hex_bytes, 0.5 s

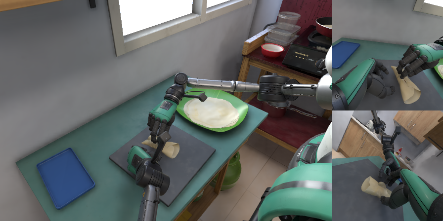R -18 566 515, -20 91 -37, -44 -42 -79, 37, tips 15 21 124, 24 73 125, 6 73 125, -10 40 66, -21 39 59. L -50 574 454, 34 71 62, 88 0 -48, 24, tips 15 -19 125, 15 -74 125, 6 -43 74, -10 -40 66, -22 -39 60. Base. Camera 611, 0 65 76, 100 0 0

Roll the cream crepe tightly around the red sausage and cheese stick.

80184783C9FA8008018CB7FF7ED8008018268018008188008008008008008008007B2809794800800800BF9800800800800800800800800800800800800800800800800800800
